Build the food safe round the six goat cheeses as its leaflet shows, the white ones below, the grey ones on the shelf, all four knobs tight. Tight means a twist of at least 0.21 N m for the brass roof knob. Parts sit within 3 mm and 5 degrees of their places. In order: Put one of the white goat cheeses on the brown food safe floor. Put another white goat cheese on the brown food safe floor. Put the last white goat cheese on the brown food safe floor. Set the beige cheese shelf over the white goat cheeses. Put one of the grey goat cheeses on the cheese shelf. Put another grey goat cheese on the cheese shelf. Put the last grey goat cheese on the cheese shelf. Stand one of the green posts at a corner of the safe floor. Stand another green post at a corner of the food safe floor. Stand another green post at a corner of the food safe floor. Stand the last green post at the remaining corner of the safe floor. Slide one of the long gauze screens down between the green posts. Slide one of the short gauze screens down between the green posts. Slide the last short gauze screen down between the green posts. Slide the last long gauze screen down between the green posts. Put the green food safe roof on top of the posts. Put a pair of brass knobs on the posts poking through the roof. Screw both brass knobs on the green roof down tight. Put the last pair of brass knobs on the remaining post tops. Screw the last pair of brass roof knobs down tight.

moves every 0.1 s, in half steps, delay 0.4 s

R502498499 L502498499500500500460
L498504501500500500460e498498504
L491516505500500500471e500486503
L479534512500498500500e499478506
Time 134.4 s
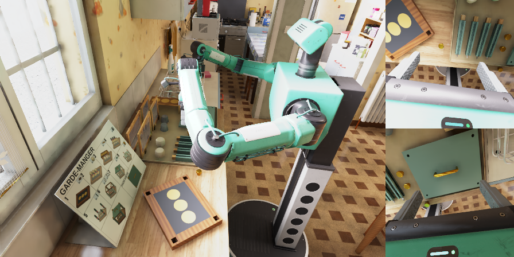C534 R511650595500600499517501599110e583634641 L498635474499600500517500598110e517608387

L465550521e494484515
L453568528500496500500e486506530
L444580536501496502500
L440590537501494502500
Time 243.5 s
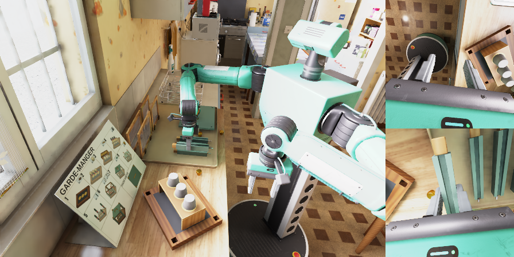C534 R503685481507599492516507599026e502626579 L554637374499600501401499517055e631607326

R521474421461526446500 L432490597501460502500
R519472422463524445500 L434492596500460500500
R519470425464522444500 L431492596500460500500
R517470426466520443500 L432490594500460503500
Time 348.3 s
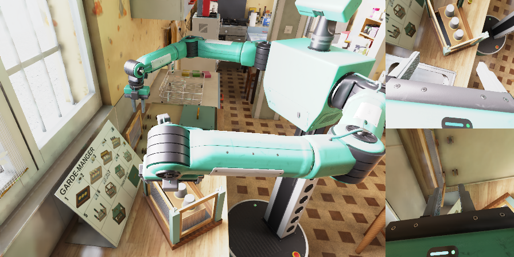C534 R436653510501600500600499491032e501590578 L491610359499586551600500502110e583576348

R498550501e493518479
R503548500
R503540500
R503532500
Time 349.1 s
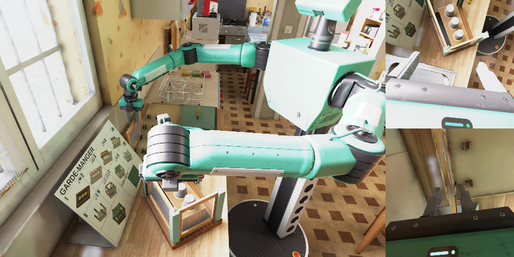C534 R429672514500600500600500491032e500597574 L491610359499586551600500502110e584576347

R504498499500500500468
hold
hold
hold
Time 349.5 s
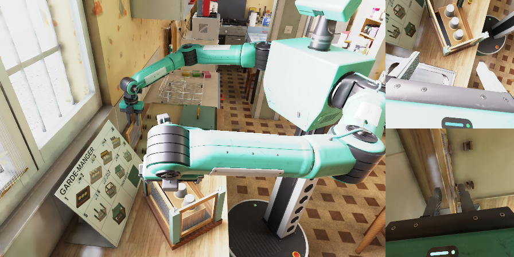C534 R429674514500600500600500491032e500598573 L491610359499586551600500502110e584576347

R501496502
R501488502
R501478502
R502458499
R502440499
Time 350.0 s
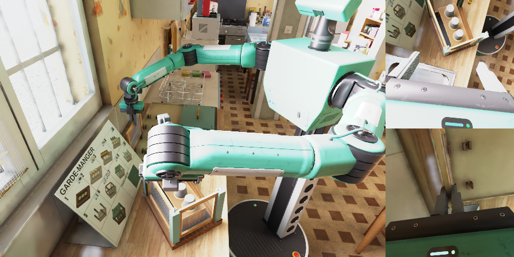C534 R430674514501600500600499491008e500598573 L491610359499586551600500502110e583576347

R502424499
R503422500
R503434500
R503454500
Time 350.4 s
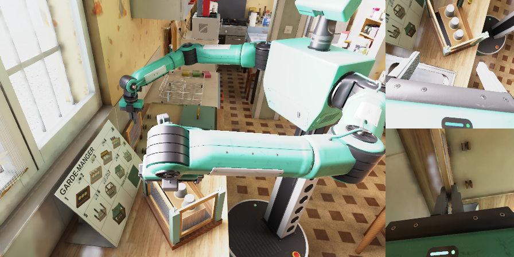C534 R429668514501600500600499491008e500595575 L491610359499586551600500502110e584576347

R502476499
hold
hold
hold
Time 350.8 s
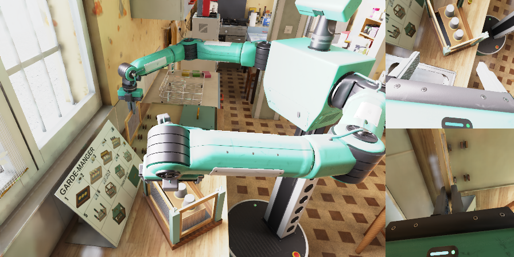C534 R429654514500600500600500491008e500590576 L491610359499586551600500502110e584576347

R515488496500498500500
R526474491500496500500
R543454483500494500500
R559438477500490500500
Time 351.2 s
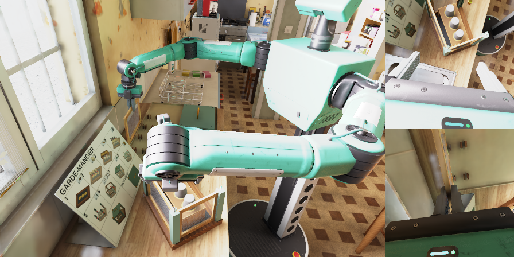C534 R429653514500600500600500491008e500590576 L491610359499586551600500502110e584576347

R574420470500488500500e507468518 Le489504509
R584410467500486500500e508466516
R587406465499484498500e506466511
R590408462499484498500e504470505
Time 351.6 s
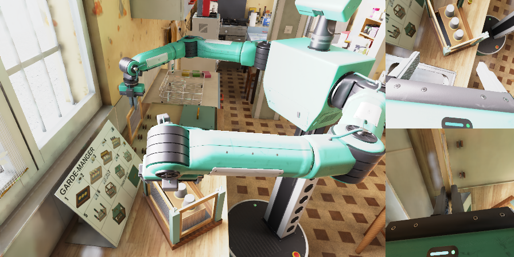C534 R435647511500600500600500495008e502586580 L491610359499586551600500502110e584576347

R589412460502484499500e499466493
R590420455502484499500
R591436441499484498500
R591454431499484498500
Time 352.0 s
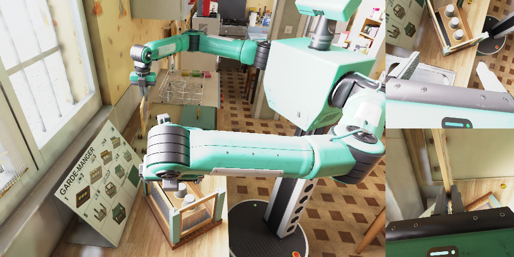C534 R450631506499600500600501504008e503581584 L491610359499586552600500502110e583576347

R592474419502484499500
R593488408500484500500
R592496404499484498500e473488423
R591498402499484498500e474486415
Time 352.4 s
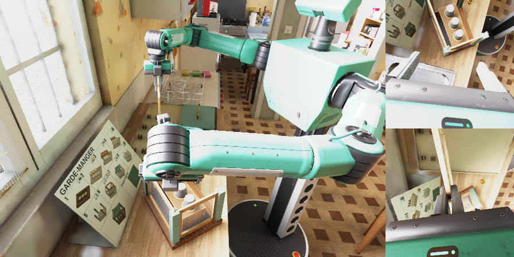C534 R470614494499600500599501517008e503574580 L491610359499586552600500502110e583577348

R585500402500484500500e477486405
R580504398500484500500
R567508393499484498500
R558514388499484498500
